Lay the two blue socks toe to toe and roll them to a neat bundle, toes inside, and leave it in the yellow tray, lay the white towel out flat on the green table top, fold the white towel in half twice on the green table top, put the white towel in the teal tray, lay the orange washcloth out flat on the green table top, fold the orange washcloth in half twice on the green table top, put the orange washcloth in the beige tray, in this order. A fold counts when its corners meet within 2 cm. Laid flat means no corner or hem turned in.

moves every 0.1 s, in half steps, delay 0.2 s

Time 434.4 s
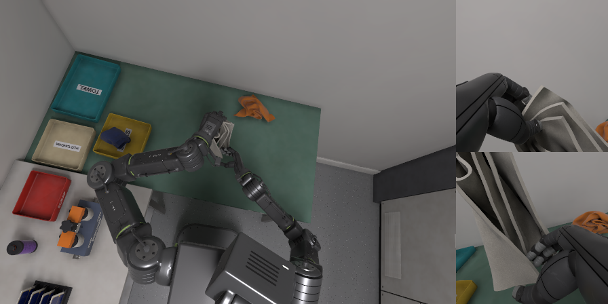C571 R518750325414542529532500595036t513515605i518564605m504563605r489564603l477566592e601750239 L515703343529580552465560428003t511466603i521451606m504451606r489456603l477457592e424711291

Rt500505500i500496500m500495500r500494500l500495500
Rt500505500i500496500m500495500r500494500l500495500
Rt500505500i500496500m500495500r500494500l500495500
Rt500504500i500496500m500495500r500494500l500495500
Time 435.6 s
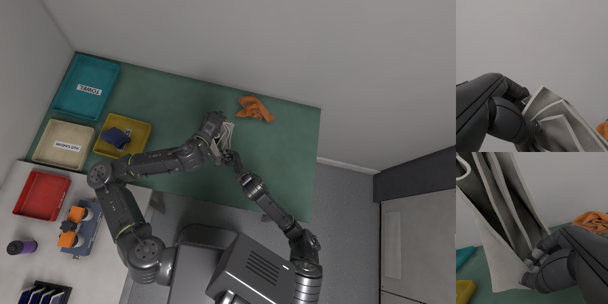C571 R518750325414542529532500595002t513532605i518549605m504545606r489542602l476546592e601750239 L515703343529580552465560428003t511466603i521451606m504451606r489456603l477457592e424711291

Rt500506498i500493499
Rt500505498i500492498m500496498
Rt500508498i500496499m500495498
Rt501519495i499493498m501494497
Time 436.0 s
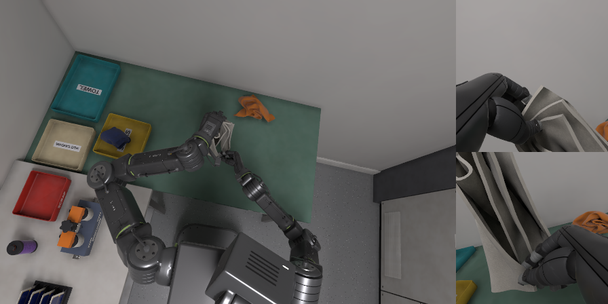C571 R518750325414542529532500595000t513532606i518546607m503543607r489539602l476540592e601750239 L515703343529580552465560428003t511466603i521451606m504451606r489456603l477457592e424711291

Rt502527491i498489496m501492496
R502498496502500499500t502531488i498486494m501490495
R502494493502500496500i498485494
R504488489502502493500
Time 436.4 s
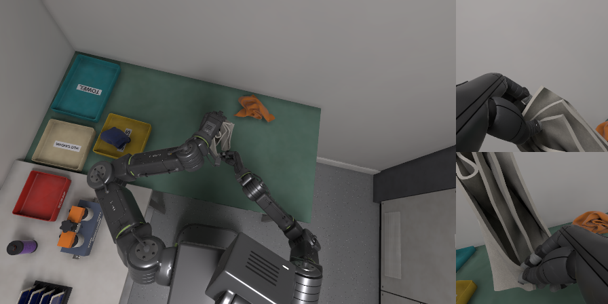C571 R518750325414542529532500595000t514534606i518545606m503542607r489539602l476540592e601750239 L515703343529580552465560428003t511466603i521451606m504451606r489456603l477457592e424711291

R506480482501502492500
R507474478499504490500
R508468472499502490500
R508466472502502490500
